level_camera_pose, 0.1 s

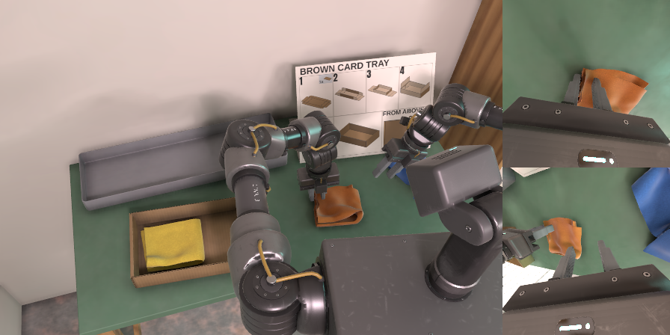R 353 1108 827, -43 90 -8, 87 43 24, 43. L 170 1189 808, 6 100 1, 99 -6 14, 23. Base. Camera 1203, -2 79 61, 100 2 0
R588777457457590492587543524043 L542797452506600501599494514023 B500500500

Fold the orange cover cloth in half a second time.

L543798452509600501599491514013
